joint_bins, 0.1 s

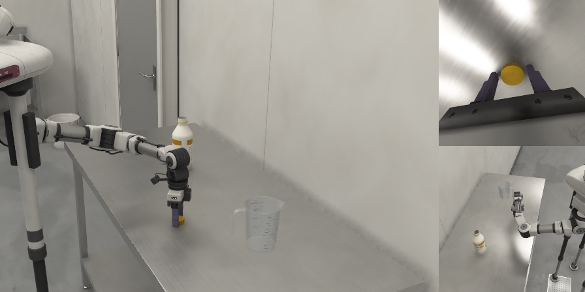R joints 33 74 84 87 -74 -95 -39, 366 -551 15, 0 0 -100, 99 17 0, 58. Torso joints 683. Camera -1137 -1161 899, 89 28 -35, 31 -95 3

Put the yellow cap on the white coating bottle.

128 128 128 128 128 128 128 135 128
